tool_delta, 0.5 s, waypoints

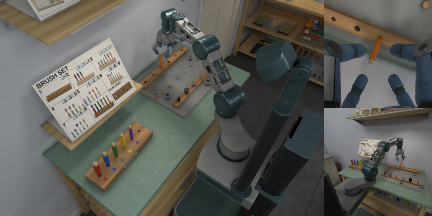R 7 988 1300, -11 97 21, -89 0 -46, 62, tips 0 -41 158, 41 0 158, 0 41 157, -41 0 157. Base. Camera 1184, 0 76 65, 100 0 0

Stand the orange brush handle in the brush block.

R477498520501499501501t500500500i500500500m500500500r500500500
